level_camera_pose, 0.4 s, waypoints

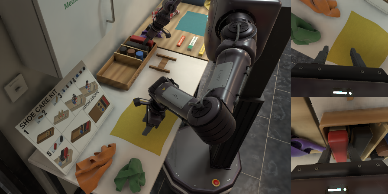R 6 950 1337, -45 87 21, -41 1 -91, 43. L 0 887 634, -34 94 0, 2 0 100, 59. Base. Camera 1781, 0 74 67, 100 0 0
R502738584455587521459501409043 L500722409466594500502500600059 B500500500

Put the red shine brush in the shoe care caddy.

R501738583455587521459501409035 L500722408466594500502500600059
